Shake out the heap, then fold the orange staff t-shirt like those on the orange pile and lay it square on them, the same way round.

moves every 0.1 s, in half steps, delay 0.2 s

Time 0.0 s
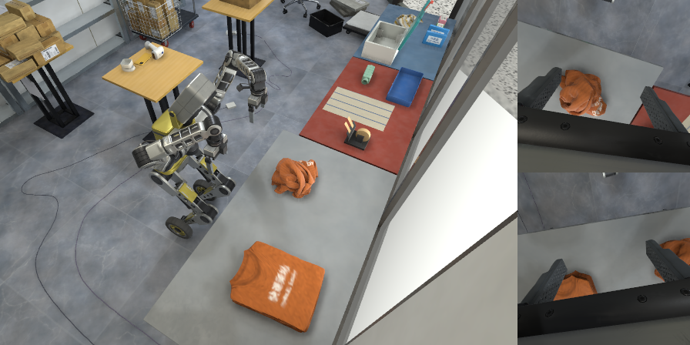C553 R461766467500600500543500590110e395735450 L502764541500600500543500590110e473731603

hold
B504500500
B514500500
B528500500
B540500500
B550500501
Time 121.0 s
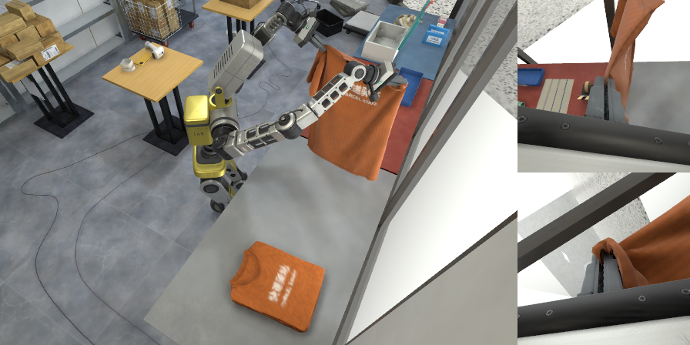C553 R638681495594531513467592521003e532705463 L572683551578557476450535421003e510702613

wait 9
R499500507 L498502505
R499502516501498497500 L496502511500498500500
R500504527503498496500 L493504517498496501500
R502506530505498497500 L492504520499494503500
R502506539504496496500 L492506524499494503500
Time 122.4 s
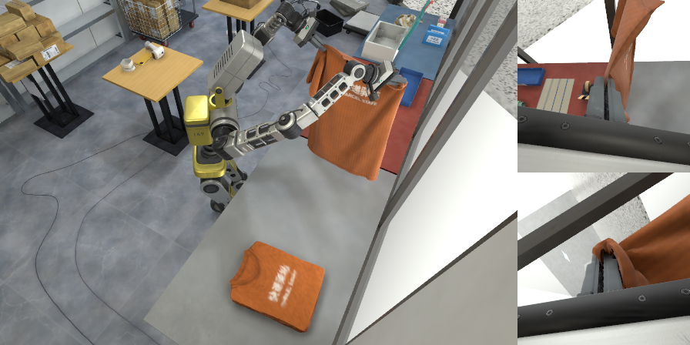C553 R638681497594530514468592522003e532706463 L571684553579557477451535420003e510702614

R501506542504496496500 L490508530499494503500
R500508545504498496500 L490508530499494503500
R500506545504498496500 L489506528498494501500
R502506544504496496500 L489508528498494501500
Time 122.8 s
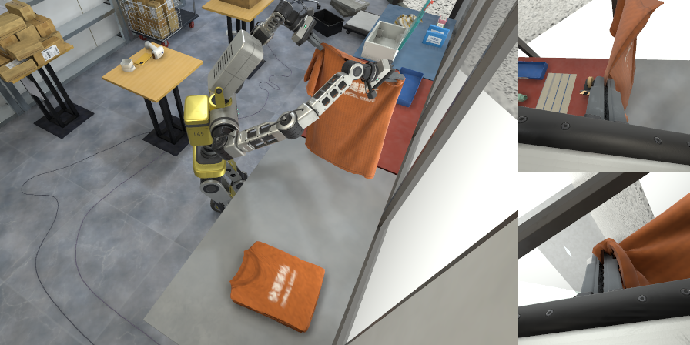C553 R638683506595527517470592524003e534707466 L570685558578559480454533418003e508704618

R501508542506496495500 L489508528499494503500
R500508545506496495500 L491508527497494504500
R499506543504496496500 L491506527497494504500
R501506542504496494500 L490506530499494503500
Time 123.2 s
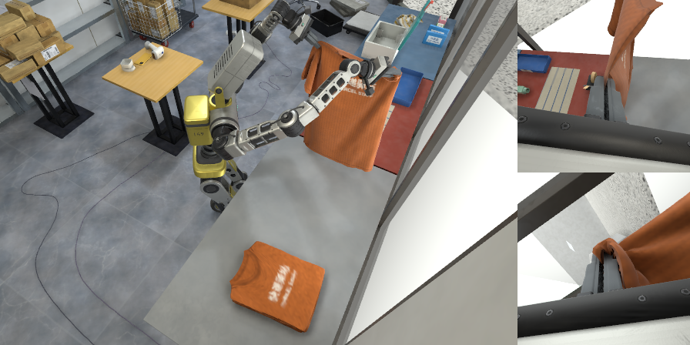C553 R638685516595522521473592527003e535708469 L567687564578560483457532415003e506705622

R502508544504496496500 L490506530499494503500
R502508544504498496500 L491508527499494503500
R500506545504498496500 L489508528499494503500
R499506543506496495500 L489508528499494503500
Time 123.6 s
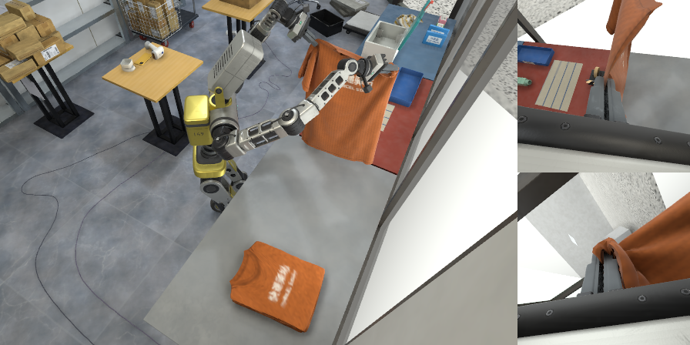C553 R639686526595518524475592529003e535710474 L566688571578561485460530413003e504707626

R499506543506496495500 L489508528498494501500
R501508542504496496500 L489508528498494501500
R501508542504496496500 L490506530499494503500
R500506545504496496500 L489506528499494503500
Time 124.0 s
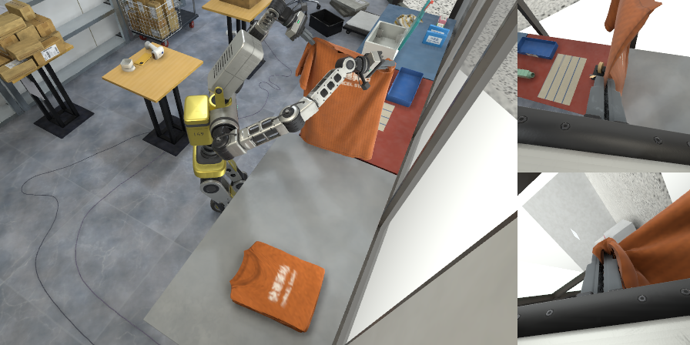C553 R639688535595514527477592532003e536712480 L563690577577562488464528411003e502709630

R501506542504498496500 L491506527499494503500
R501506538504498496500 L492506524499494503500
R500504531504498496500 L493506522
R500502522503498496500 L494504514498496501500
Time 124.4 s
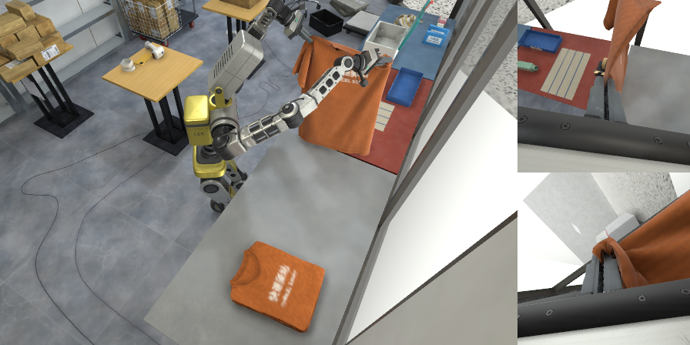C553 R639690545595510530479591535003e535713488 L561692583576564491467527410003e500710633

R501502515 L494502510
R501502506502500499500 L496500506500498500500
R499500503
hold
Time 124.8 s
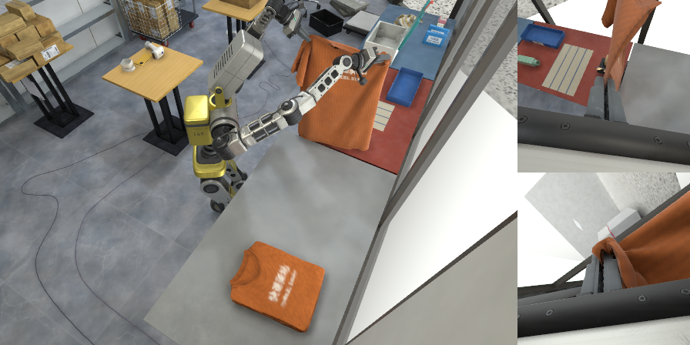C553 R639690550595508531481591536003e535714491 L560693586576564492469526409003e499711635

hold
hold
hold
R504500500 L503500501
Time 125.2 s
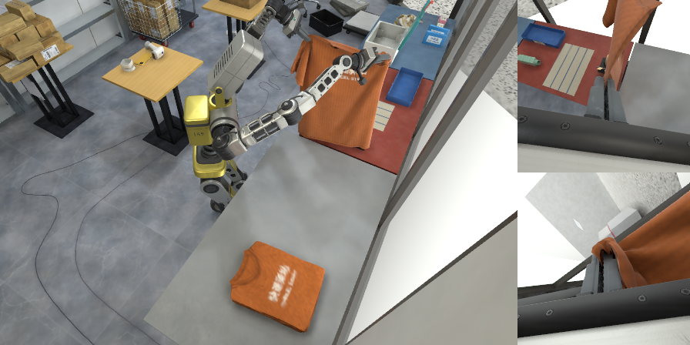C553 R639690550595507531481591537003e535714491 L560693586576564493469526409003e499711635

R505502502 L504502500
R504502503
hold
hold
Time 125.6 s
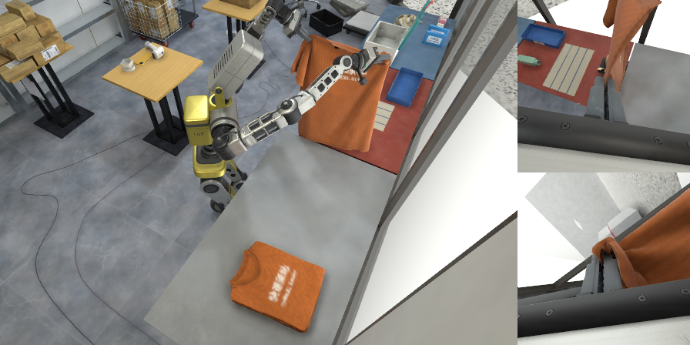C553 R640691550595507531481591537003e535715493 L561693586576564493469526409003e499711635

hold
hold
hold
hold
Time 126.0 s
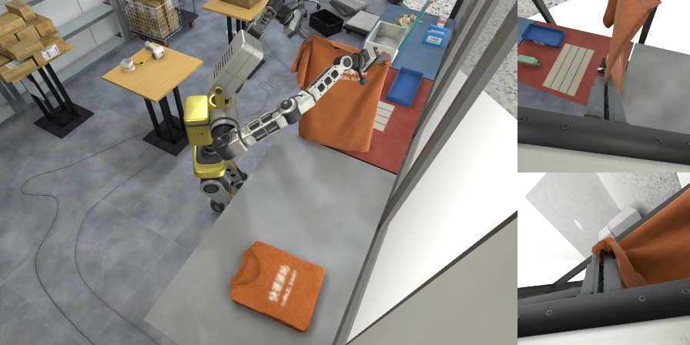C553 R640691550595507531481591537003e534715493 L561693586576564493469526409003e499711635

hold
hold
R496506493 L497506495
R493514486499502503500 L494514488499500503500
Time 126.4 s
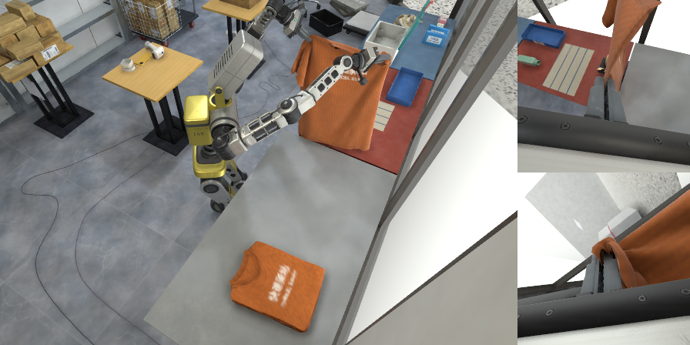C553 R640691550595507531481591537003e534715493 L561693586576564493469526409003e499711635

R493524477 L489524479499500507500
R488530472500504504500 L486530471500500509500e496496500
R487538466499506507500 L485536467500502509500e490492503
R484540463497504508500 L482538464498502510500e497496499
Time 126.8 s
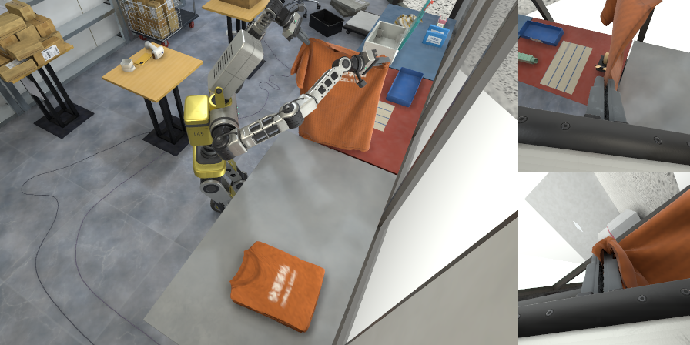C553 R638695547595509530480591536003e537715482 L559697583574567492468525409003e499711634

R484542463497504508500 L482542464498500510500
R485544463499506507500e510524448 L482542464498500510500
R484542463499506507500e512536453 L482542464498500510500
R484540463499504507500e511540456 L484540463498502510500
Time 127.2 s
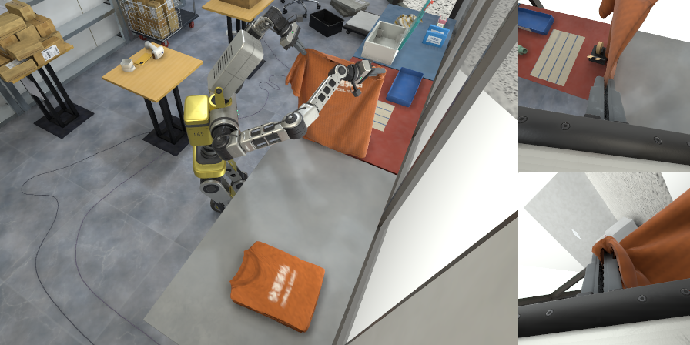C553 R634704539595515526476590536003e539718469 L556706575569572492466522409003e500711634

R484540463499504507500e506534459 L483540462500502509500
R485540463499506507500e504532464 L481540463500500509500
R484540463497506508500e503534467 L482540464498500510500
R484540463497504508500e503536467 L482540464498502510500
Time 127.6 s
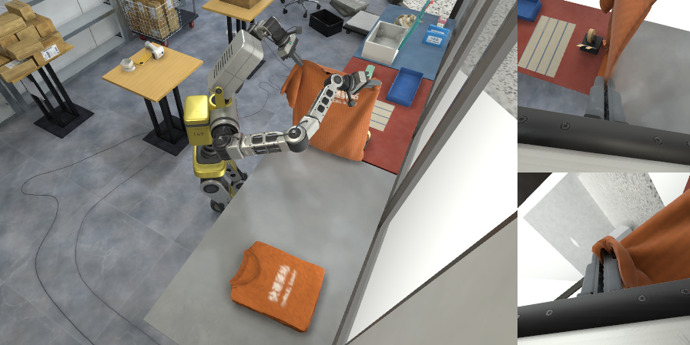C553 R631713530595520523473589536003e541726460 L552716567564576491464519409003e503712631

R484542463499504507500e501536466 L482542464499502512500
R484542463499506507500e497532468 L482542464499500512500
R484542463499506507500e496530471 L482540464498500510500
R484540463499504507500e496532471 L482538464498502510500
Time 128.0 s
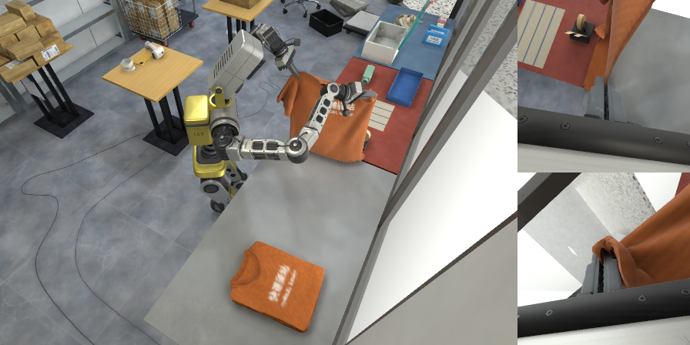C553 R627722522595526519469588536003e541733452 L548725559557581490462516409003e506712628

R484540463499504507500e494530471 L481540463498502510500
R484540463499506507500e494528474 L483542462498500510500
R484542463497506508500e494532474 L482540464500500509500
R484540463497504508500e491530473 L482538464500502509500
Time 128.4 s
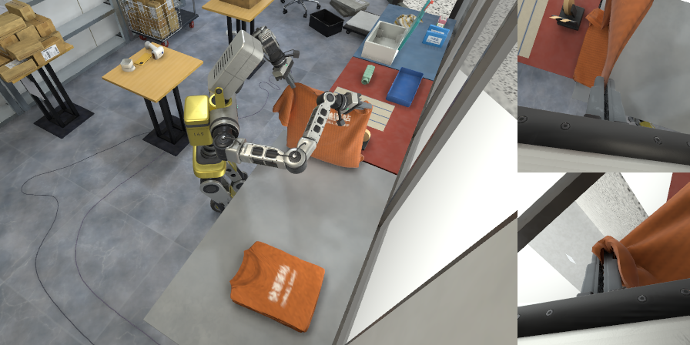C553 R623731514594531515466586537003e539740445 L544734551551585489460512409003e511713623

R484542463499504507500e489526470 L481542463498502510500
R485544465499506507500e487528475 L482542464498500510500
R484538463499506507500e487524475 L482538464498500510500
R482540464499504507500e485528474 L482540464498502510500
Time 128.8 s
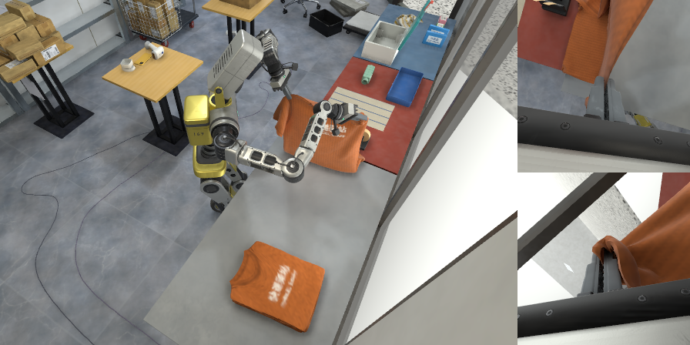C553 R619740506592536511462585537003e537747439 L540743543545589488459509409003e515714618

R484540463499504507500e484524472 L481540463498502510500
R484542463497506508500e483526475 L481540463498500510500
R482542464497506508500e484526477 L482540464498500510500
R484540463499506507500e480522474 L482538464498502510500
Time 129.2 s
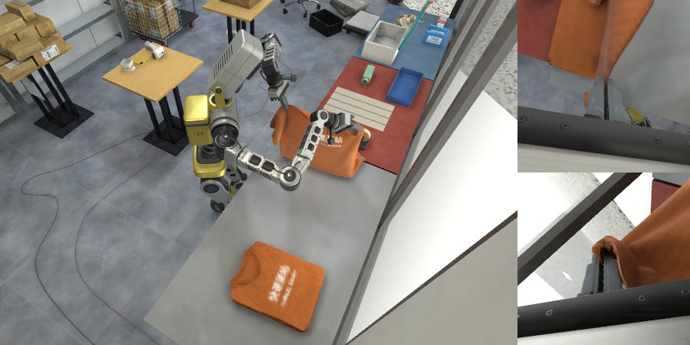C553 R615750498591541507459583538003e533753433 L535752534538592488458505409003e520716611

R484542463499504507500e479526477 L482540464498502510500
R484538463499504507500e479520477 L484540463498500510500
R481542463497506508500e479518477 L481540463498500510500
R481542463499506507500e478520478 L482540464500502509500
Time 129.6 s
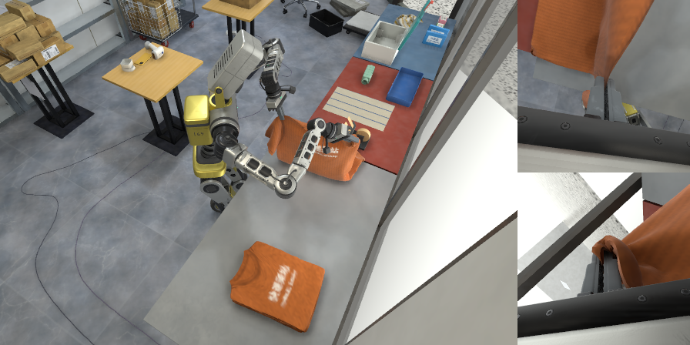C553 R611758489588547504456581538003e528758428 L531761526531594487457501410003e524719604

R484540463499506507500e478518478 L482540464500502509500
R484540463499504507500e476518479 L482540464498500510500
R482540464499504507500e474518480 L482538464498500510500
R482540464497506508500e473518478 L482538464498502510500
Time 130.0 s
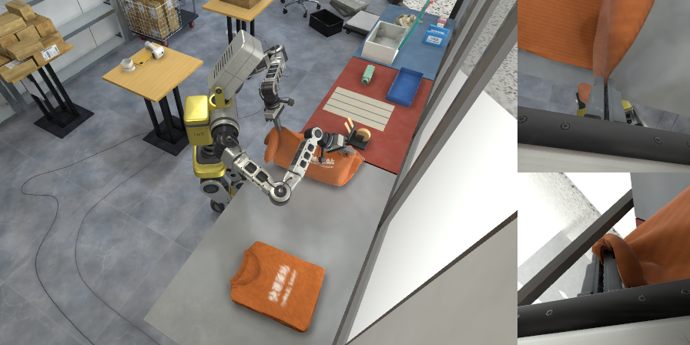C553 R607768481586552499453579540003e523762422 L527770518524596486457498410003e528723596

R485536467e478512482 L484534468498502510500
R489530474498504505500e481510485 L486528473499500507500
R490522480e487508491 L490522480498500505500
R493516486500502504500 L493514486
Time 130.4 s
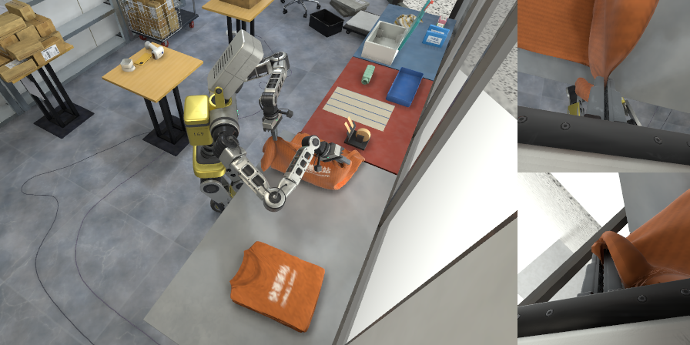C553 R604776474583555496451577540003e518765418 L524778511517598486456494410003e530727589

R496508493 L495508494499500503500
hold
hold
hold
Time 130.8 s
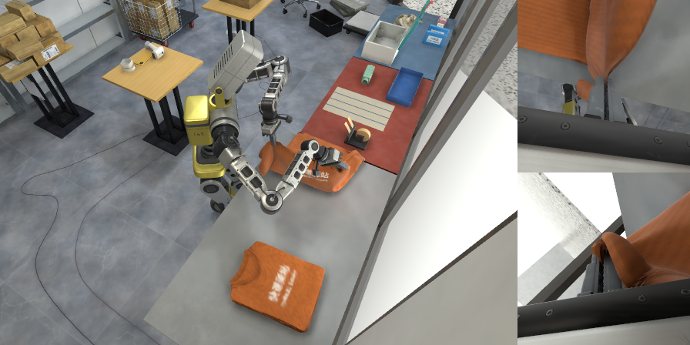C553 R602779471582557495449576541003e517766417 L522781508515598485457493410003e530728587

hold
hold
hold
hold
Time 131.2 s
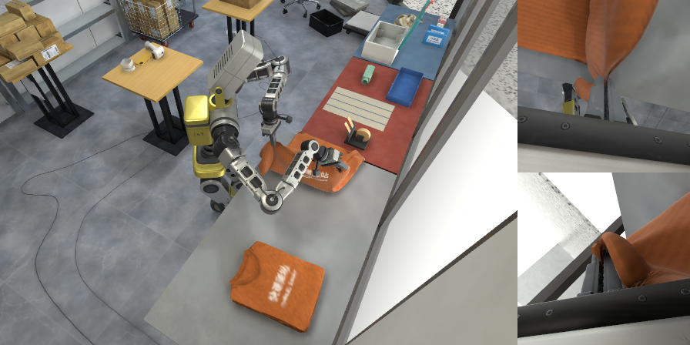C553 R602779471582558495449576541003e517766417 L522781508515598485457493410003e530728587

hold
hold
hold
hold
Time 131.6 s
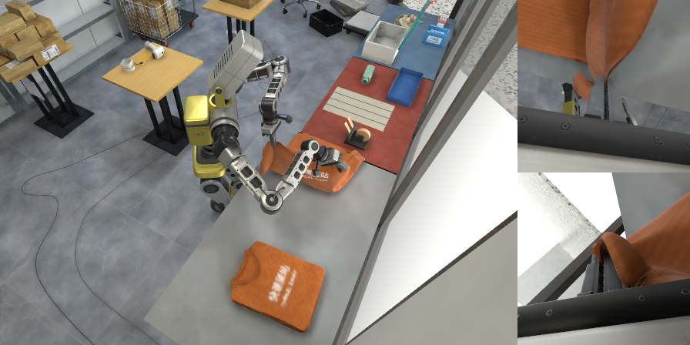C553 R602779471582558495449576541003e517766417 L522781508515598485457493410003e530728587

hold
hold
hold
hold
hold
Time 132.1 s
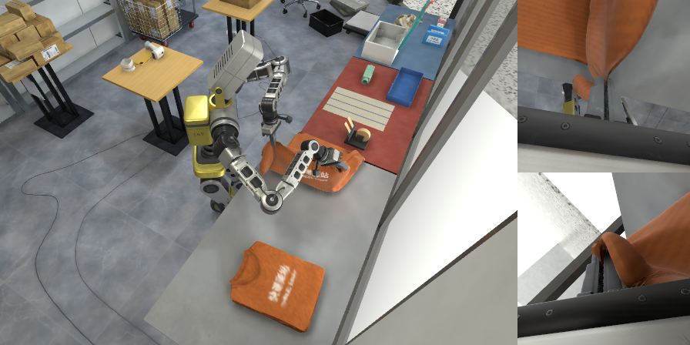C553 R602779471582558495449576541003e517766417 L522781508515598485457493410003e530728587

hold
hold
hold
hold
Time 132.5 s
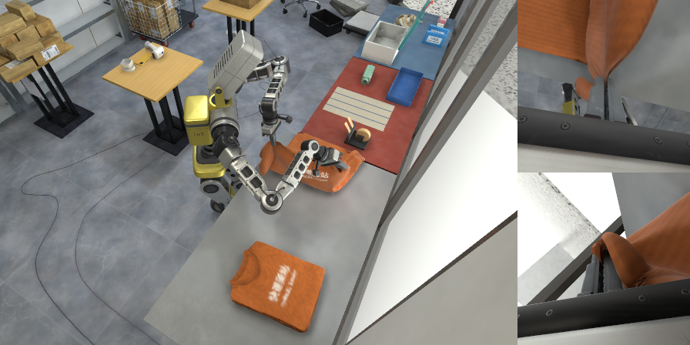C553 R602779471582558495449576541003e517766417 L522781508515598485457493410003e530728587

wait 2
R501500502
L501500502 B500500499
R502500504 B500500497
R502500504 B500500495
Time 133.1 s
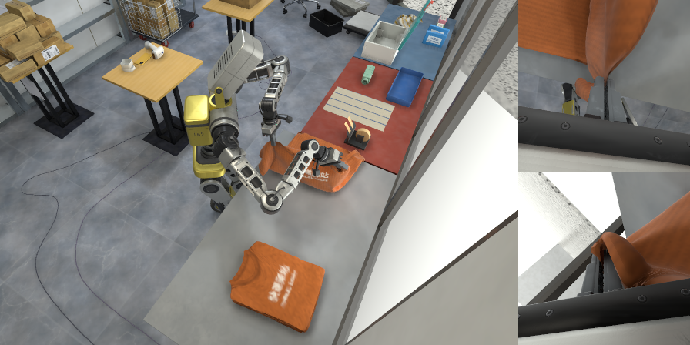C553 R602779471582558495449576541003e517766417 L522781508515598485457493410003e530728587

R501500506500498500500 L499500503 B500500493
R503500510 L500500504500498500500 B500500492
R505500513500498500500 L501498506500496500500 B500500491
R506500517500496500500 L502498508 B500500489
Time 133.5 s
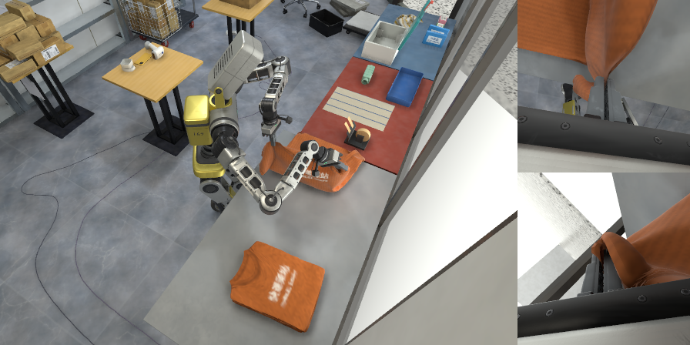C553 R602779470582558494450576541003e515766417 L522781508514598485455493411003e531728586

R507498519500496500500 L503500510500496500500 B500500488
R508498521500496500500 L503500510 B500500487
R510500524500496500500 L504500512500496500500 B500500485
R510500529500494500500 L503500514500494500500 B500500484
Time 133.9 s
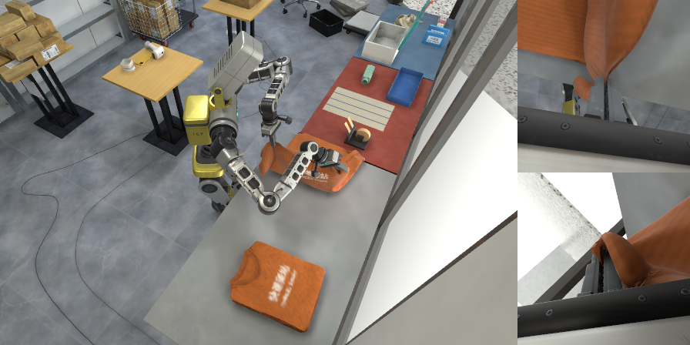C553 R601779468581558493450576542003e514767417 L522781507515598485455493411003e533728585

R511500530500494500500 L503500514500494500500 B500500483
R512500532500494500500 L504500516500494500500 B500500481
R513500534500494500500 L504500516501494502500 B500500480
R513500538499492498500 L505500518501492502500 B500500480
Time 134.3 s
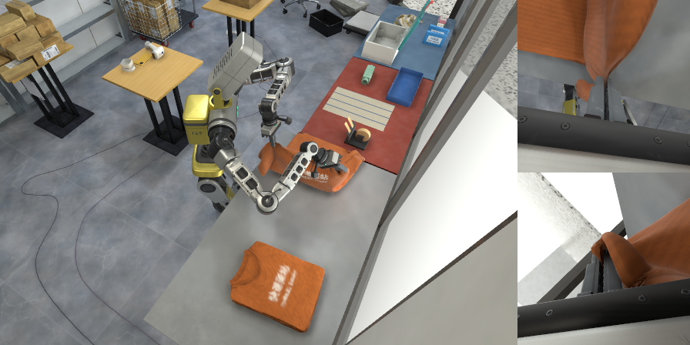C553 R601779467581558492450576542003e512768418 L522781506515598485454493412003e537728583

R515500542499492498500 L505500520500492500500 B500500479
R515500544502492499500 L505500520500492500500 B500500478
R516500541502492499500e522496520 L505500520500492500500 B500500478
R517500543500492500500 L504500521500492500500 B500500478
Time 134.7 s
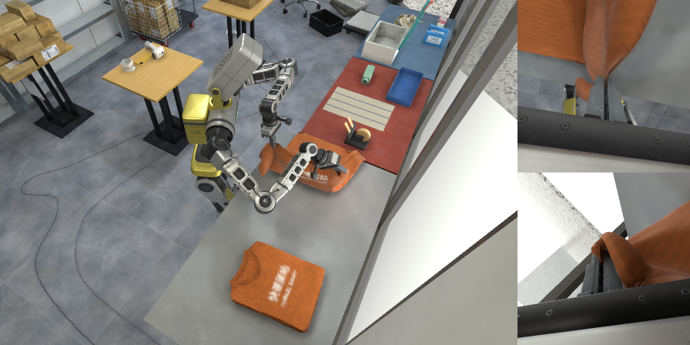C553 R600779466582557492451576542003e510769419 L522781506514598485453493412003e540728582

R517498547500490500500 L505498522500492500500 B500500477
R517498547500490500500 L505498522500490500500 B500500476
R516500546500492500500 L504500521500492500500 B500500476
R517500547500492500500 L506500521500492500500 B500500476
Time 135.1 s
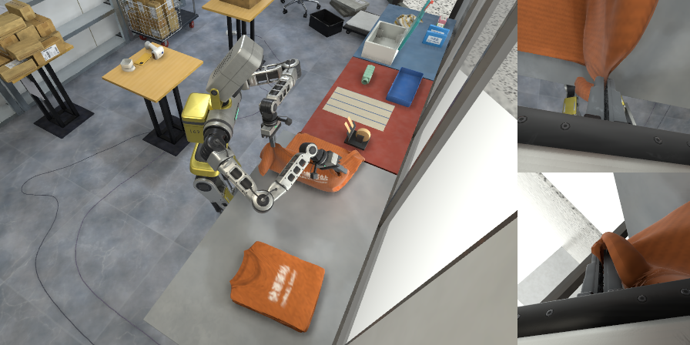C553 R600779465582557492451576542003e507769420 L522781506514598485453493412003e544728580

R518500549500490500500 L506500524500490500500 B500500476
R519500551500490500500 L506500524500490500500 B500500476
R518500549500490500500 L506500524500490500500 B500500477
R518500549500490500500e522494525 L507500523501490502500 B500500477
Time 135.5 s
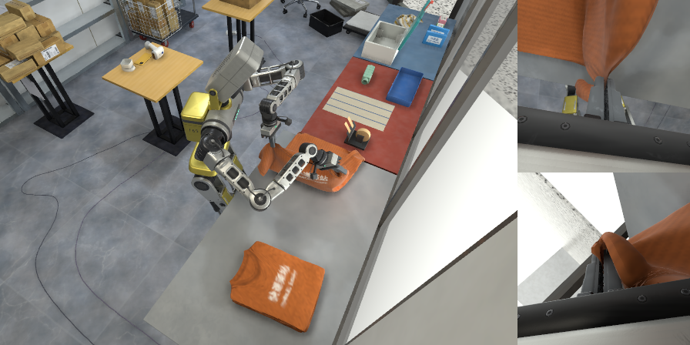C553 R600779465581557491451576543003e505769423 L521781505514598485453493412003e548728577

R518500549500490500500e522492525 L506500521501492502500 B500500477
R517500547502492499500e522494525 L505500522500492500500 B500500478
R517500547502492499500e520500526 L505500522500490500500 B500500479
R517498547500490500500 L506498521500492500500 B500500479
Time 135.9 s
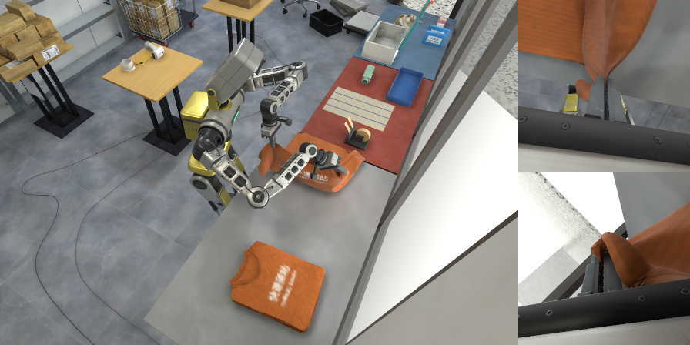C553 R600779465581557491451576543003e503768425 L522781506514598485453493412003e552728576

R515500544500490500500 L505498520500492500500 B500500480
R515500542500492500500 L505500520498492501500 B500500481
R516500541500492500500 L505500520498492501500 B500500482
R515500539500492500500 L505500518500492500500 B500500483
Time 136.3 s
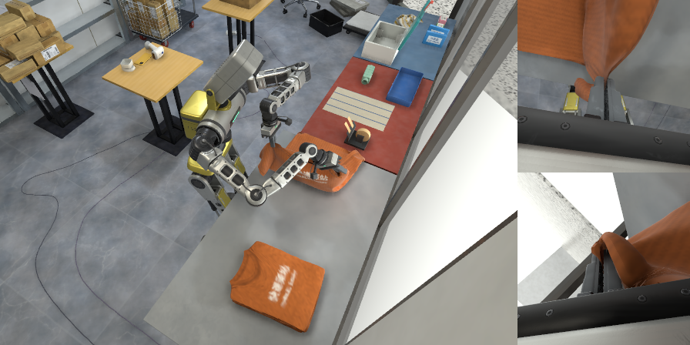C553 R600779466582557492451576542003e501768427 L522781506514598485453493412003e555728574

R515500537500494500500 L505500518500494500500 B500500484
R513498534500494500500 L502500517500494500500 B500500486
R513498534500494500500 L504500516500494500500 B500500487
R511500530500494500500 L503500514500494500500 B500500488
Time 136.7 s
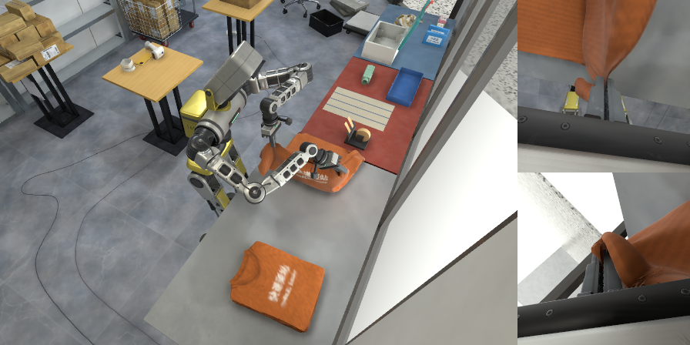C553 R601779467581558492450576542003e500768430 L522781506514598484454493412003e557728573

R509500527500494500500 L502500513500494500500 B500500490
R508500525e507494510 L504500512500496500500 B500500491
R509500522500496500500 L504500512500496500500 B500500493
R507500519500496500500 L502500508500496500500 B500500494
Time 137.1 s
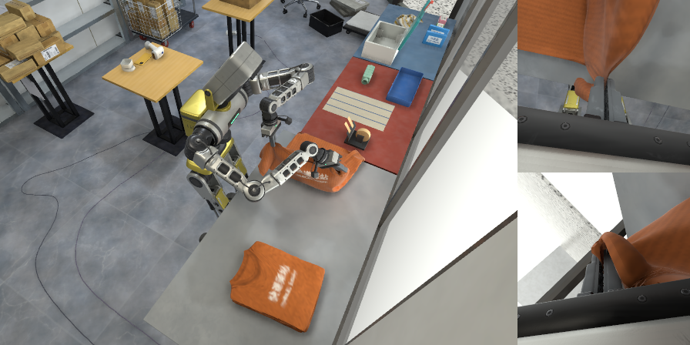C553 R601779468581558493450576542003e500767432 L522781507514598485454493411003e559728572

R505500515 L501500506 B500500496
R504500512500498500500 L501500506500498500500 B500500498
R503498510 L501500506
R504498507500498500500 L500500504501498502500
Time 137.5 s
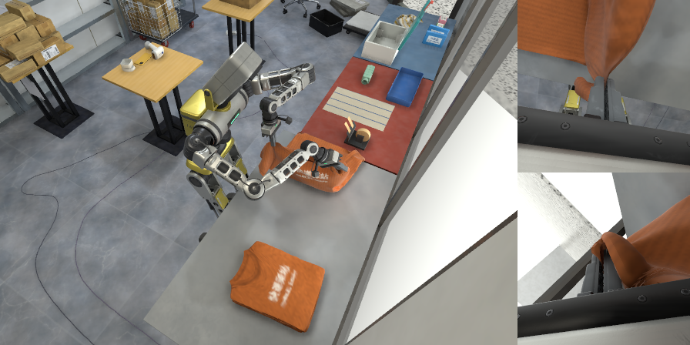C553 R602779470581558494450576541003e500766433 L522781508515598485455493411003e559728573

R502500504
hold
hold
hold
